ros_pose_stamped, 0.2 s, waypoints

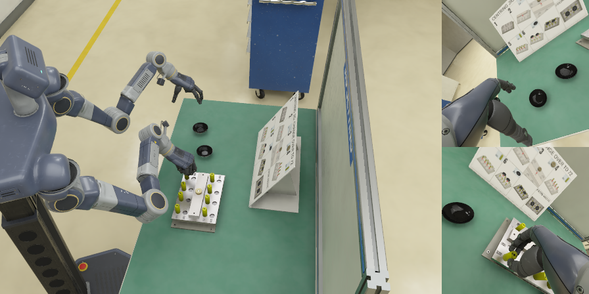R 483 61 72, 0 0 -100, 90 -44 0, 12, tips 15 31 124, 24 59 126, 7 58 126, -10 40 64, -21 39 57. L 580 391 151, 0 0 -100, -94 34 0, 96, tips 15 12 123, 23 -106 124, 6 -106 125, -10 -40 66, -21 -39 60. Base. Camera 292 -1068 1394, 20 66 -72, 95 -31 -2
right_pose: {position: {x: 0.4832, y: 0.0607, z: 0.0721}, orientation: {x: 0.849, y: 0.528, z: -0.002, w: 0.001}}
right_gripper: {position: 0.0122}
right_thumb: {thumb_x: 0.0151, thumb_y: 0.0314, thumb_z: 0.1241}
right_index: {index_x: 0.0238, index_y: 0.0590, index_z: 0.1257}
right_middle: {middle_x: 0.0065, middle_y: 0.0582, middle_z: 0.1256}
right_ring: {ring_x: -0.0095, ring_y: 0.0399, ring_z: 0.0637}
right_little: {little_x: -0.0209, little_y: 0.0395, little_z: 0.0569}
left_pose: {position: {x: 0.5803, y: 0.3910, z: 0.1510}, orientation: {x: -0.575, y: 0.818, z: 0.000, w: 0.000}}
left_gripper: {position: 0.0960}
left_thumb: {thumb_x: 0.0151, thumb_y: 0.0123, thumb_z: 0.1230}
left_index: {index_x: 0.0232, index_y: -0.1056, index_z: 0.1243}
left_middle: {middle_x: 0.0060, middle_y: -0.1062, middle_z: 0.1253}
left_ring: {ring_x: -0.0097, ring_y: -0.0397, ring_z: 0.0665}
left_little: {little_x: -0.0210, little_y: -0.0389, little_z: 0.0601}
base: {forward: 0.0000, left: 0.0000, turn_left: 0.000}

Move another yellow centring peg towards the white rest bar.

right_pose: {position: {x: 0.4849, y: 0.0597, z: 0.0805}, orientation: {x: 0.849, y: 0.528, z: -0.002, w: 0.001}}
right_gripper: {position: 0.0000}
right_thumb: {thumb_x: 0.0158, thumb_y: 0.0392, thumb_z: 0.1224}
right_index: {index_x: 0.0228, index_y: 0.0540, index_z: 0.1237}
right_middle: {middle_x: 0.0064, middle_y: 0.0535, middle_z: 0.1239}
right_ring: {ring_x: -0.0095, ring_y: 0.0399, ring_z: 0.0607}
right_little: {little_x: -0.0209, little_y: 0.0395, little_z: 0.0549}
left_thumb: {thumb_x: 0.0150, thumb_y: 0.0120, thumb_z: 0.1231}
left_index: {index_x: 0.0226, index_y: -0.1057, index_z: 0.1242}
left_middle: {middle_x: 0.0055, middle_y: -0.1062, middle_z: 0.1253}
left_ring: {ring_x: -0.0098, ring_y: -0.0398, ring_z: 0.0662}
left_little: {little_x: -0.0214, little_y: -0.0391, little_z: 0.0607}
base: {forward: 0.0001, left: 0.0000, turn_left: 0.000}
